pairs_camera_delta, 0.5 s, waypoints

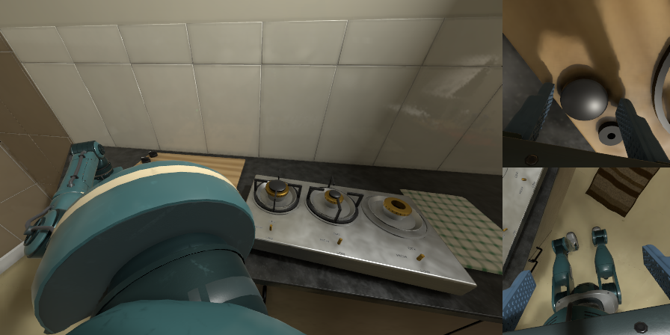R 377 9 11, 0 83 56, 50 49 -72, 110. L -508 123 643, 1 83 56, 79 -35 50, 64. Base. Head 60 34. Camera 493, 0 -83 -56

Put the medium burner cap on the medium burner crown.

R: position x=+0 y=+0 z=+0 | L: position x=+0 y=+0 z=+1 grip=-8
